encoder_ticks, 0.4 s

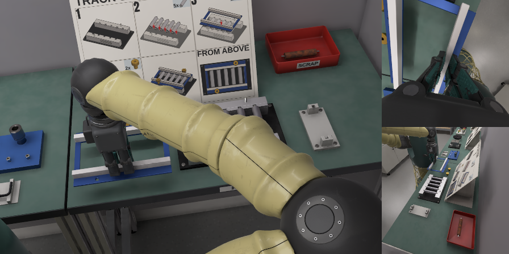R joints 123 27 83 130 118 78 -50, 441 49 924, 0 0 -100, -53 -85 0, 12. Torso joints 431. Camera 219 -543 1700, 38 55 -74, 77 -63 -7
3451,2353,2987,3524,3394,2937,1477,12,431

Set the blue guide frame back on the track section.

3455,2380,2990,3479,3408,2975,1413,6,431
